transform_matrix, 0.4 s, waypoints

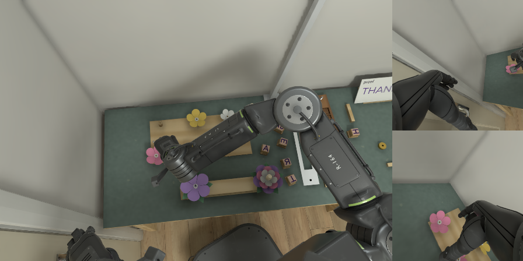R 521 71 113, 0 1 -100, 100 1 0, 53, tips 13 -5 105, 13 83 105, 5 37 62, -8 34 55, -18 33 50. L 329 269 388, 0 0 -100, -94 -34 0, 81, tips 13 10 103, 18 -89 104, 3 -90 105, -11 -90 102, -24 -88 86. Base. Camera 246 120 979, 32 -19 -93, -51 -86 0
right matrix: -0.006 1.000 0.000 0.521 1.000 0.006 0.015 0.071 0.015 0.000 -1.000 0.113; gripper: 0.053; thumb: 0.013 -0.005 0.105; index: 0.013 0.083 0.105; middle: 0.005 0.037 0.062; ring: -0.008 0.034 0.055; little: -0.018 0.033 0.050
left matrix: 0.343 -0.940 -0.001 0.329 -0.940 -0.343 0.000 0.269 -0.001 0.001 -1.000 0.388; gripper: 0.081; thumb: 0.013 0.010 0.103; index: 0.018 -0.089 0.104; middle: 0.003 -0.090 0.105; ring: -0.011 -0.090 0.102; little: -0.024 -0.088 0.086
base: 0.000 0.000 0.000

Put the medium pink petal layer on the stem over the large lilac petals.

right matrix: -0.198 0.980 0.010 0.563 0.980 0.198 0.003 0.082 0.001 0.011 -1.000 0.065; gripper: 0.046; thumb: 0.013 0.000 0.105; index: 0.013 0.078 0.105; little: -0.017 0.033 0.050
left matrix: 0.343 -0.940 -0.002 0.329 -0.940 -0.343 0.001 0.269 -0.001 0.001 -1.000 0.388
